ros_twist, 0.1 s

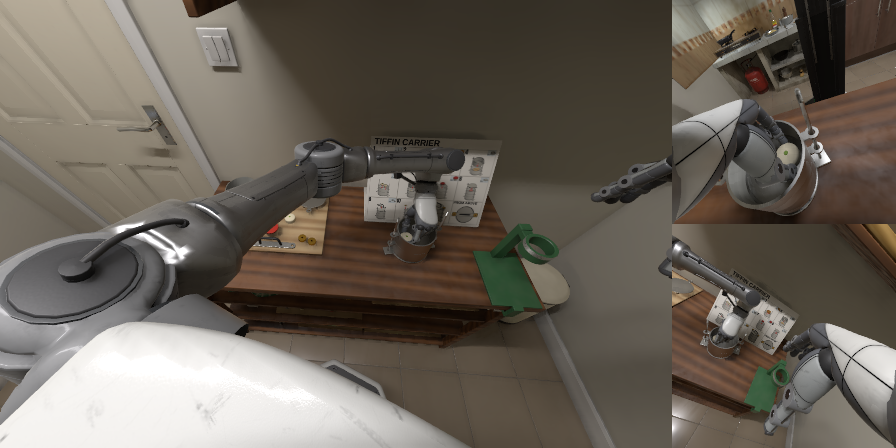R 463 -252 422, 0 0 -100, 97 25 0, 104, tips 9 -10 133, 25 112 135, 7 113 135, -11 113 131. L 598 5 79, -12 17 -98, 82 58 0, 20, tips 14 -26 134, 17 -74 135, 7 -49 68, -11 -47 60. Base. Head 25 51. Camera 125 30 660, 57 27 -78, 43 -90 0

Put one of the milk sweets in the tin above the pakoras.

right_twist: {linear: {x: 0.000, y: 0.000, z: 0.000}, angular: {x: 0.00, y: 0.00, z: 0.00}}
right_gripper: {position: 0.104}
right_thumb: {thumb_x: 0.000, thumb_y: 0.000, thumb_z: 0.000}
right_index: {index_x: 0.000, index_y: 0.000, index_z: 0.000}
right_middle: {middle_x: 0.000, middle_y: 0.000, middle_z: 0.000}
right_ring: {ring_x: 0.000, ring_y: 0.000, ring_z: 0.000}
left_twist: {linear: {x: 0.000, y: 0.000, z: 0.000}, angular: {x: 0.00, y: 0.00, z: 0.00}}
left_gripper: {position: 0.021}
left_thumb: {thumb_x: 0.010, thumb_y: 0.122, thumb_z: 0.022}
left_index: {index_x: -0.004, index_y: -0.122, index_z: 0.029}
left_middle: {middle_x: 0.000, middle_y: 0.000, middle_z: 0.000}
left_ring: {ring_x: 0.000, ring_y: 0.000, ring_z: 0.000}
cmd_vel: {linear: {x: 0.000, y: 0.000}, angular: {z: 0.00}}
head: {pan: 0.00, tilt: 0.00}
